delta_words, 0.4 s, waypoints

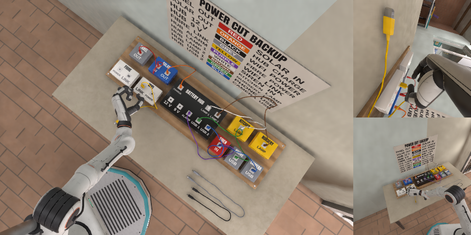R -201 1189 311, 56 37 74, -79 -2 61, 9, tips 25 45 154, 25 89 156, 9 62 104, -14 57 93, -30 56 84. Base. Camera 1277, 0 99 15, 100 0 0

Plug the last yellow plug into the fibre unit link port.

R left 31 up 15 near 54 tipnear 21 cw 13 close 1t500500501i500500501m500500501r500500500l500500500 B500500500
